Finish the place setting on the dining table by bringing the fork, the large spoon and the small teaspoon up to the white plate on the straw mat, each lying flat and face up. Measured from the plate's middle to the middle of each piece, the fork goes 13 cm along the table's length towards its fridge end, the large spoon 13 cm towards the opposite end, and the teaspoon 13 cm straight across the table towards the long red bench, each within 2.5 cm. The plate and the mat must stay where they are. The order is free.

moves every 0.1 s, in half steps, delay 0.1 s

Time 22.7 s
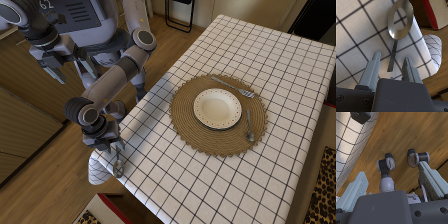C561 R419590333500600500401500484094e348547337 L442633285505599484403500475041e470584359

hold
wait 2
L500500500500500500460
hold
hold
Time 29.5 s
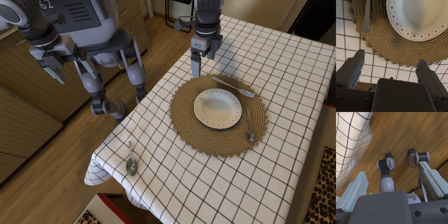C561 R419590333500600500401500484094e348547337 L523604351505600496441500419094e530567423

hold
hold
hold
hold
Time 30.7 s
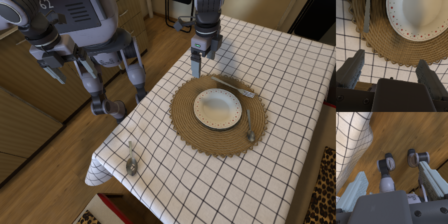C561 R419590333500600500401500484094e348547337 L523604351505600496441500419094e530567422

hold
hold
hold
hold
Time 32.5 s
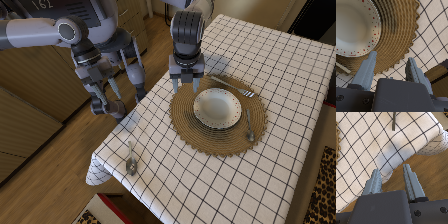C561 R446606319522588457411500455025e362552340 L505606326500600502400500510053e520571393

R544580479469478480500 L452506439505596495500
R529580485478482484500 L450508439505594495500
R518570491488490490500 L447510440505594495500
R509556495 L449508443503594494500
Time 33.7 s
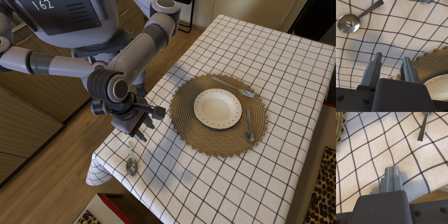C561 R457633313543570443420500440000e365570343 L472612291515598490554500584037e491565363

L438526457494586497500
L443526464494574497500
L453524478494556499500
L465520490496538499500
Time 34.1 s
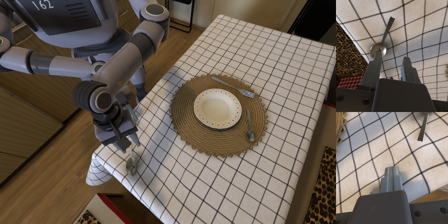C561 R457633313543570443420500440000e365570343 L459617282508597479593500538037e483567359

L482512497498518500500
hold
hold
hold
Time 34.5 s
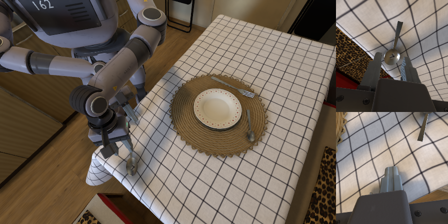C561 R457633313543570443420500440000e365570343 L454620281505597476598500521037e482569359

hold
hold
hold
hold
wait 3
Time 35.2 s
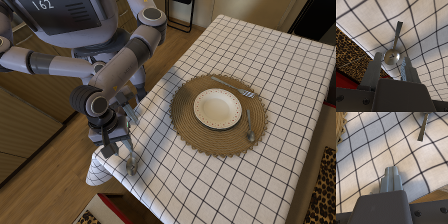C561 R457633313543570443420500440000e365570343 L454620281505597476598500521037e482569359

hold
hold
hold
hold
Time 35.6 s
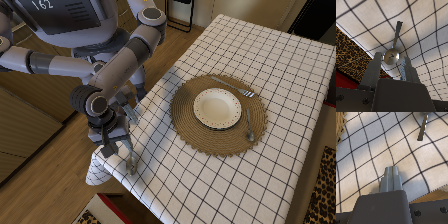C561 R457633313543570443420500440000e365570343 L454620281505597476598500521037e482569359

hold
L504526503500502500500
L503552505
L503566507
L502556502
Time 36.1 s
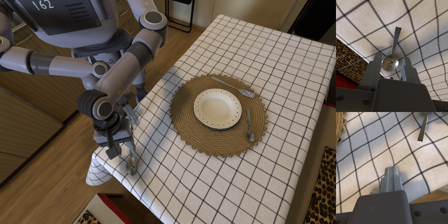C561 R457633313543570443420500440000e365570343 L454627281505597476598500520037e482571360

L502542502
L502528500
L500512500
hold
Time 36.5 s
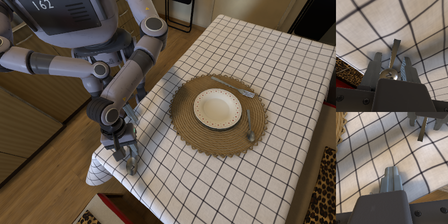C561 R457633313543570443420500440000e365570343 L455634282505597476598500520037e482576360

L500502500500500500497
hold
hold
L502502500500500500509
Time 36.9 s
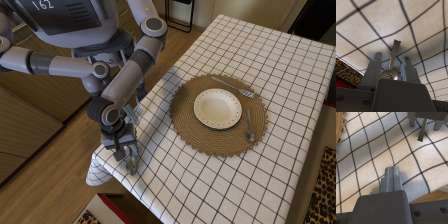C561 R457633313543570443420500440000e365570343 L455634282505597476598500520037e482576360

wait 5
L500502498500500500490
L500502498500500500490
L500502500500500500490
hold
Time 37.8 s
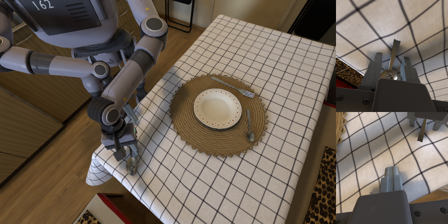C561 R457633313543570443420500440000e365570343 L455634282505597476598500520036e482576360

hold
L500502498500500500490
L500502498500500500490
L500502498500500500492
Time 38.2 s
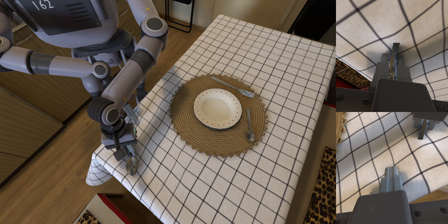C561 R457633313543570443420500440000e365570343 L455634282505597476598500520016e482576360

L500502500500500500492
L500502500500500500492
hold
hold
hold
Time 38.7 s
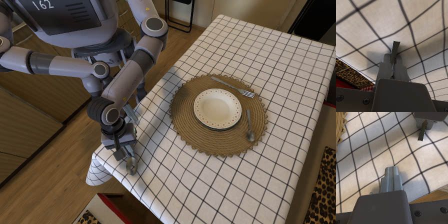C561 R457633313543570443420500440000e365570343 L455634282505597476598500520008e482576360

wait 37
L501500496
L501496494
L504490489496498499500
L508486479492494499500
L515486472490490498500
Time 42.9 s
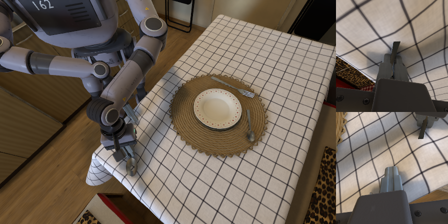C561 R457633313543570443420500440000e365570343 L455633281505597475598500521008e482576360

L518486469490488498500
L524484468488486498500
L528486468487484496500
L534486469485480493500
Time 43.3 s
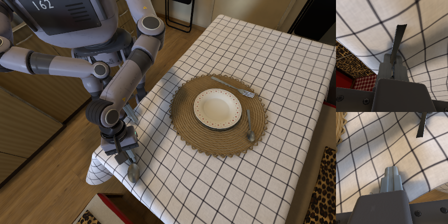C561 R457633313543570443420500440000e365570343 L458630275509595469596501529008e480574359

L536484470487480494500
L537478472489480496500
L543474477489476496500
L543470483489474494500
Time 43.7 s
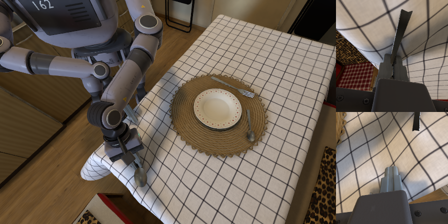C561 R457633312543570443420500440000e365570343 L465627270516591463591500541008e478573358

L546466490491474494500
L543464495495476495500
L541460499494478497500
L532466503496482497500
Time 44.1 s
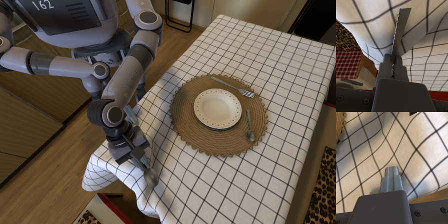C561 R457633312543570442420500440000e365570343 L473621268525589462583501556008e479570358

L526474504496486497500
L518482501498490498500
hold
hold
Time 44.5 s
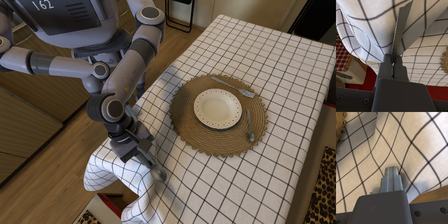C561 R457633313543570443420500440000e365570343 L477616270529589464577500564008e481568358

L505494497
hold
L505496497
hold
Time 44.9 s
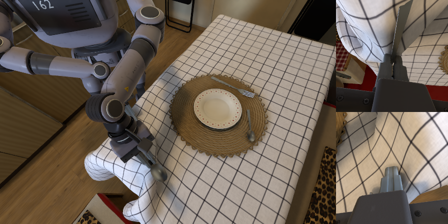C561 R457633313543570443420500440000e365570343 L477616270530589465576500565008e481567358

hold
hold
hold
hold
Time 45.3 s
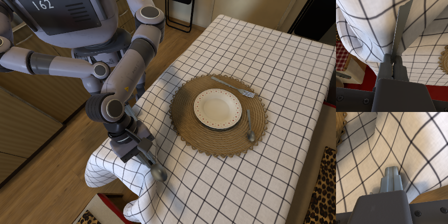C561 R457633313543570443420500440000e365570343 L477616270530589465576500565008e481567358

hold
hold
hold
hold
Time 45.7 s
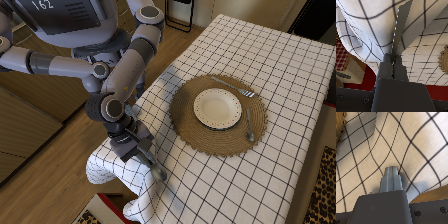C561 R457633313543570443420500440000e365570343 L477616270530589465576500565008e481567358

hold
hold
hold
hold
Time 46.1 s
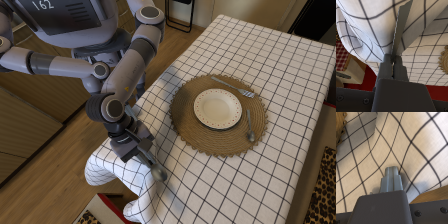C561 R457633313543570443420500440000e365570343 L477616270530589465576500565008e481567358

hold
hold
hold
hold
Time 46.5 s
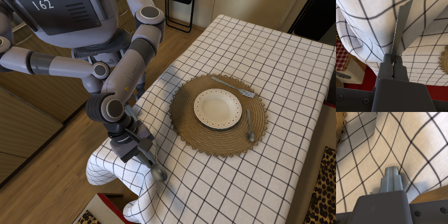C561 R457633313543570443420500440000e365570343 L477616270530589465576500565008e481567358

hold
hold
hold
hold
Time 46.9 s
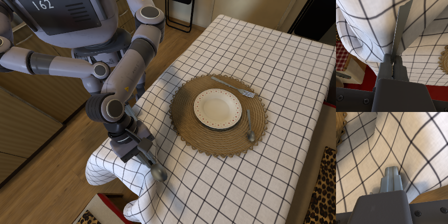C561 R457633313543570443420500440000e365570343 L477616270530589465576500565008e481567358

hold
hold
hold
hold
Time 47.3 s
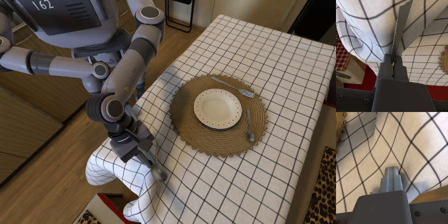C561 R457633313543570443420500440000e365570343 L477616270530589465576500565008e481567358

hold
hold
hold
hold
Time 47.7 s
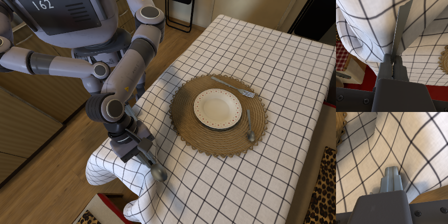C561 R457633313543570443420500440000e365570343 L477616270530589465576500565008e481567358

hold
hold
hold
hold
